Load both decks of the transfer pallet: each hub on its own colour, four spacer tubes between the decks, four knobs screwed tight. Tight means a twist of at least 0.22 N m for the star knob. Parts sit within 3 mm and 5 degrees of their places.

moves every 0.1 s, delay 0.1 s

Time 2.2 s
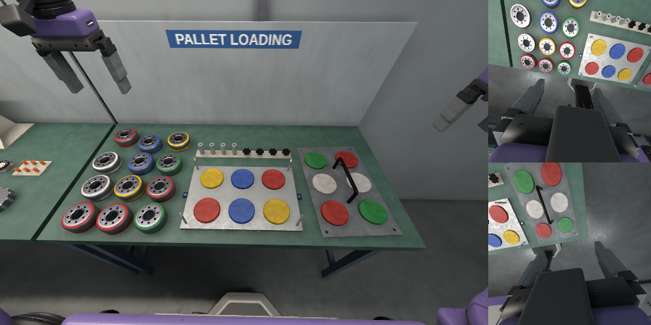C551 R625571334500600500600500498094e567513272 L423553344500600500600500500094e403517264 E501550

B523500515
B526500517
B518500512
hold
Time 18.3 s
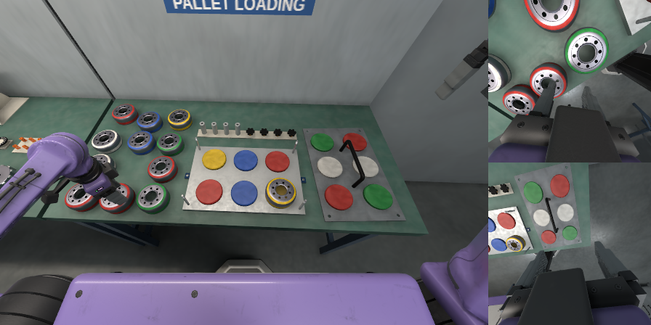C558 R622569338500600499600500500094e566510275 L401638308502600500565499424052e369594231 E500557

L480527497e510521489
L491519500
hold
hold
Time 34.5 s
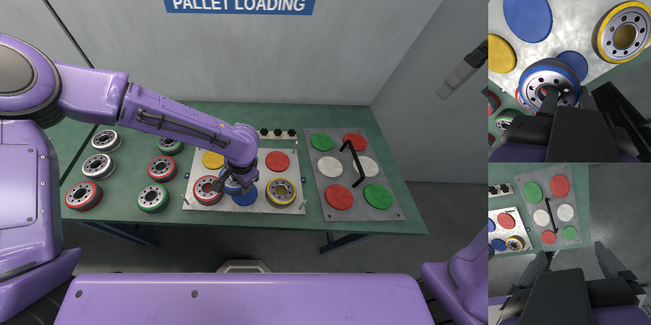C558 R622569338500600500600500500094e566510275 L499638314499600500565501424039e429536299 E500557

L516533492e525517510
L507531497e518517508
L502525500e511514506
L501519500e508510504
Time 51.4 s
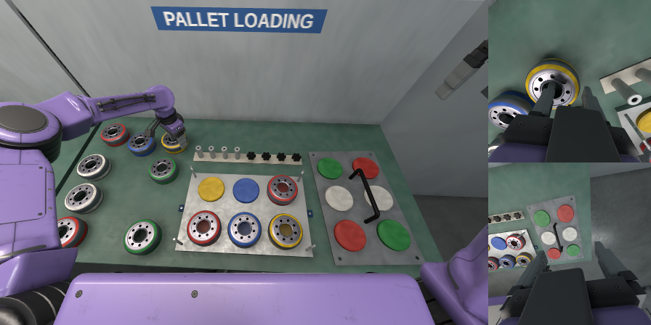C558 R622569338500600499600500500094e566510275 L432654373500600500577500437053e406561301 E500557

L499513499
hold
hold
hold
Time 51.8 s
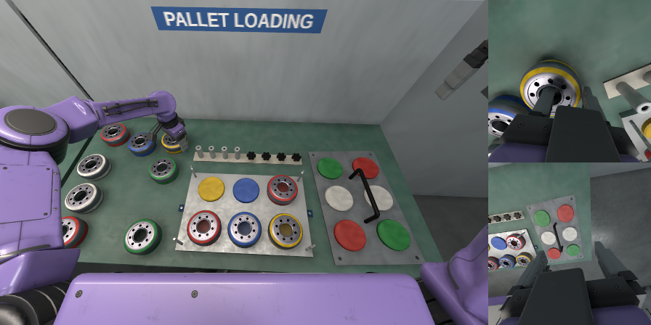C558 R623569338500600500600500500094e566510275 L432658373500600500578500437053e407564302 E500557

L500500500500500500476
hold
hold
hold
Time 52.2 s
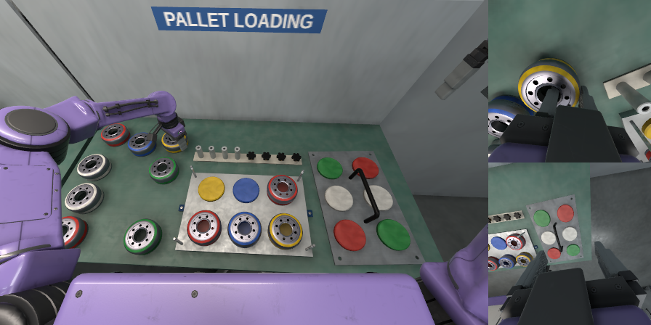C558 R623569339500600500600500500094e566510275 L432658373500600500577500437040e407564302 E500557

L500498500
L500490500
L500480500
L501468501
L501463501e494483494
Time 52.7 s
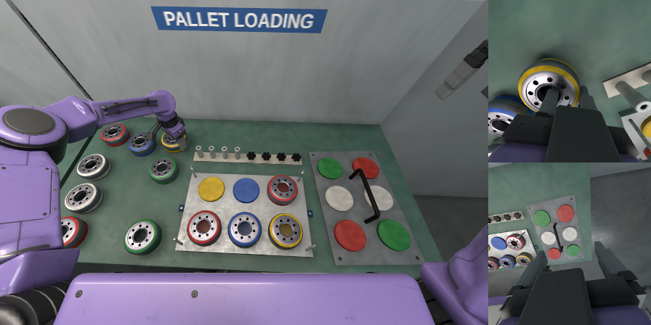C558 R623569338500600499600500500094e566510275 L432657372501600500578499437040e407563301 E500557

L501464500
L500472500
L501482501
hold
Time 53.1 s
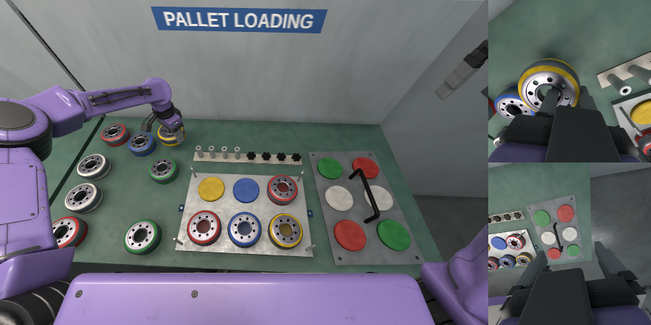C558 R623569338500600499600500500094e566510275 L432646373501600500578500437040e405558300 E500557

hold
hold
L500497499
L500497499501500501500
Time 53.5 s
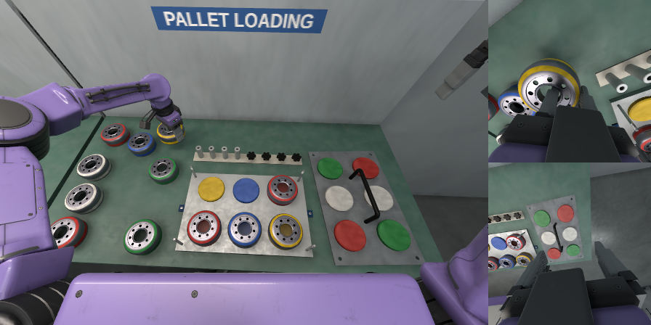C558 R623569338500600499600500500094e566510275 L432644373501600500578499437040e405557299 E500557

hold
hold
hold
L503489496
L507480490
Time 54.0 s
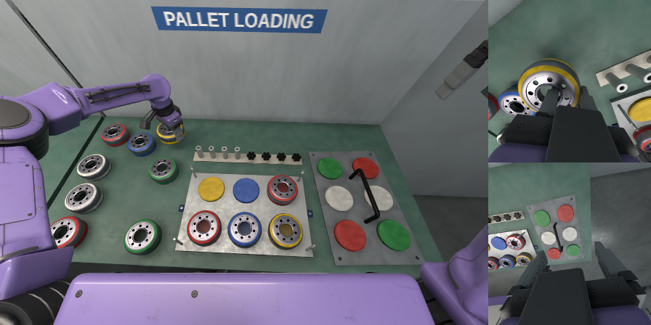C558 R623569338500600499600500500094e566510275 L432644373500600500578500437040e405557299 E500557

L515471479
L524469466
L533470456e489470482
L538474449e490472482
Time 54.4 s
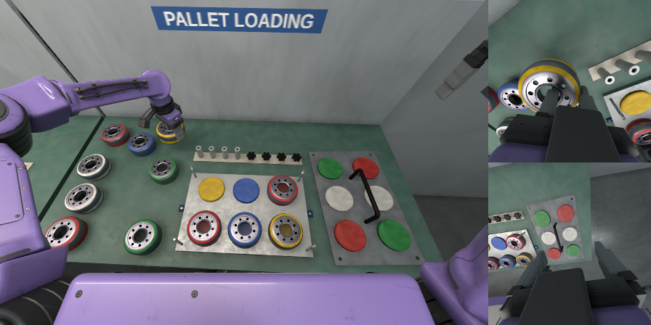C558 R623569338500600499600500500094e566510275 L436638368500600501578500437040e403550296 E500557

L542479446
L544483444
L545486443
L545487441e507477490
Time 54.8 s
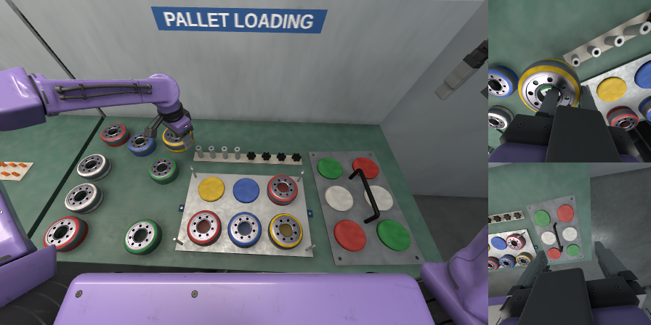C558 R623569338500600499600500500094e566510275 L449631352500600501578501437040e401541291 E500557

L545488441
L544490441
L541498444
L537510449
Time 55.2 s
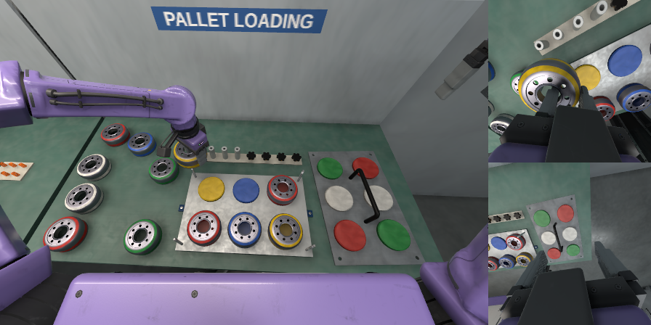C558 R623569338500600499600500500094e566510275 L463627333500600501578500437040e403534288 E500557

L531526458e523498512
L524539469e524508518
L514546481
L507548491
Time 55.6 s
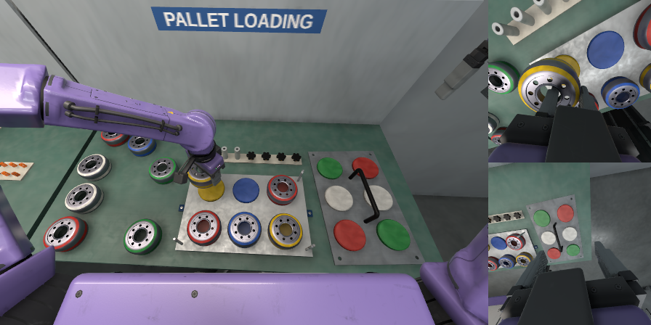C558 R622569339500600500600500500094e566510275 L474633319500600501578501437040e410531291 E500557

L502542496
L501535498
L500527498
L500520499e506513509
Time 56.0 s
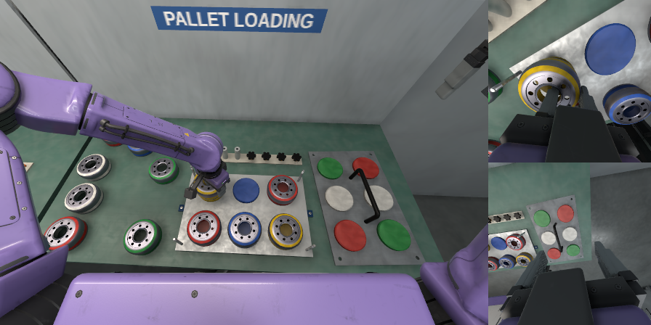C558 R623569338500600499600500500094e566510275 L476648316500600500578500437040e417537296 E500557

L499514499e503509506
L500510499
L500506499
hold
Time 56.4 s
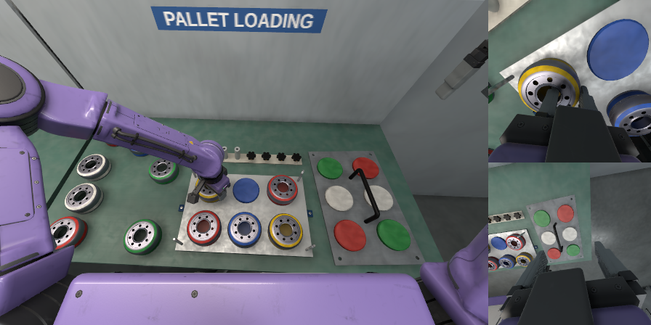C558 R623569338500600499600500500094e566510275 L476654316500600500578500437040e418540299 E500557

hold
hold
hold
L500504499500500500515
L500504499500500500512
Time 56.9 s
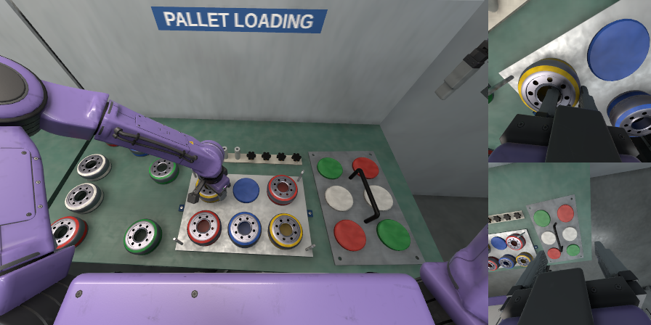C558 R623569339500600500600500500094e566510275 L476654317500600500577500437040e418541299 E500557

hold
hold
L500497500
L500488500
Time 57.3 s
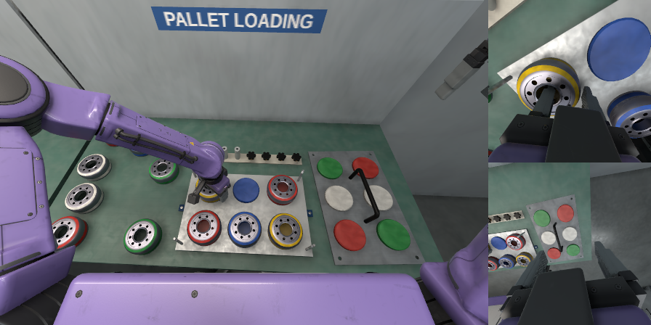C558 R623569339500600500600500500094e566510275 L476655317500600500578500437052e419541300 E500557

L498473502
L494457505
L487449511e473479477
L478450517e466484475
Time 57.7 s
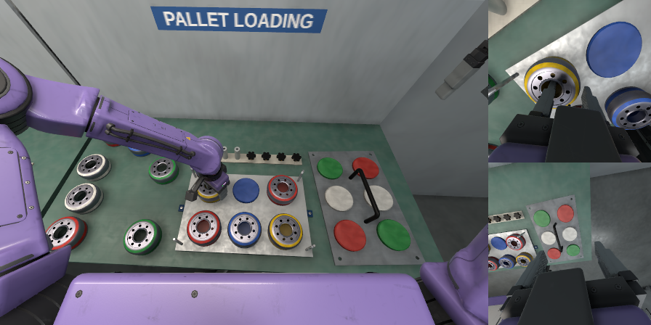C558 R622569338500600499600500500094e566510275 L475648317500600500577500437052e416537296 E500557

L467460524500500500500e463493476
L456474531e462502479
L448486535e464509482
L444493538e467513485
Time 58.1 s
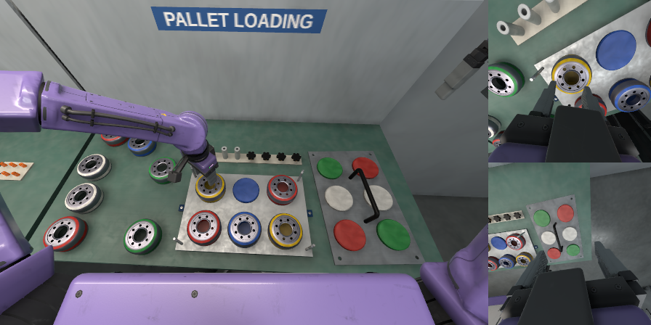C558 R622569339500600500600500500094e566510275 L467634324501600501577500437052e405533289 E500557

L442496538e470515487
L440498537e473516488
L439500536e476517489
L438501536e479517491
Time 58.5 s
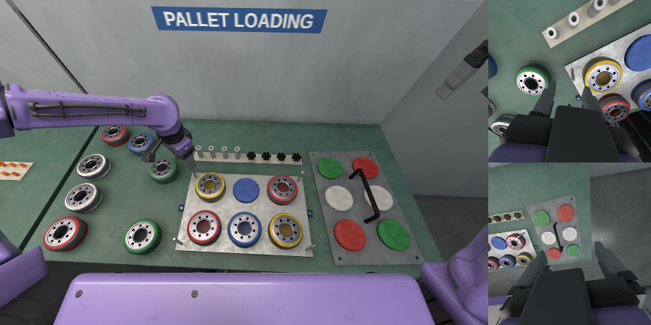C558 R623569339500600500600500500094e566510275 L448632336501600500577499437052e394538284 E500557

L438501537e484517494
L439502538e488517498
L440503539
L441505540
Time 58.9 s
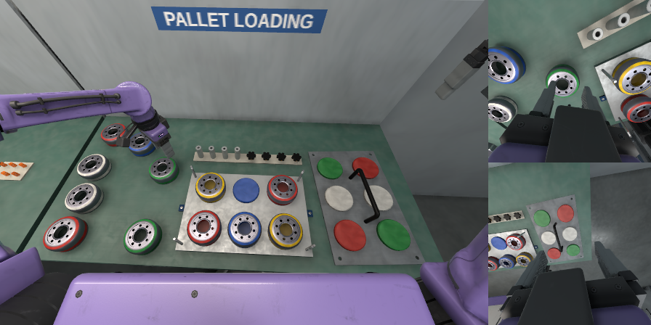C558 R623569338500600500600500500094e566510275 L429632348501600500577499437052e388544282 E500557

L442509539
L444513537
L450520532
L460526527
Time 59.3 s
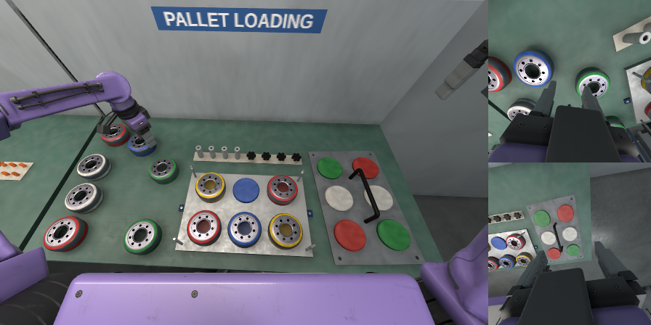C558 R623569339500600500600500500094e566510275 L410635361501600500577499437052e388549284 E500557

L472528519
L485526512e504520509
L494520506
hold
